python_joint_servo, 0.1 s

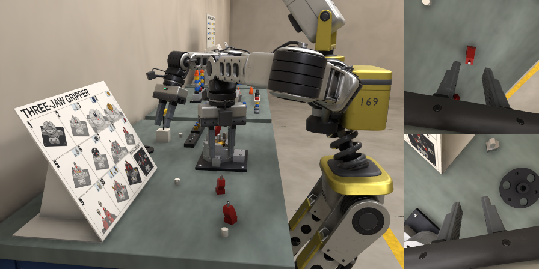R joints 95 25 -89 87 -89 71 7, 528 -23 978, 22 31 -92, 82 -58 0, 32. L joints 119 67 -111 133 -78 87 -9, 315 238 970, 0 0 -100, -95 -30 0, 36. Torso joints 376. Base. Camera 242 1135 1257, 13 -96 -26, -99 -13 0
right.servo_j([1.653, 0.442, -1.553, 1.514, -1.552, 1.237, 0.128])
right.gripper.move(0.032)
left.servo_j([2.084, 1.163, -1.939, 2.322, -1.353, 1.513, -0.148])
left.gripper.move(0.036)
torso.move(0.376)
base.move(0.000, 0.000, 0.000)

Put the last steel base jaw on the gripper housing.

right.servo_j([1.597, 0.394, -1.533, 1.358, -1.574, 1.142, 0.037])
left.servo_j([2.082, 1.163, -1.940, 2.322, -1.355, 1.512, -0.150])
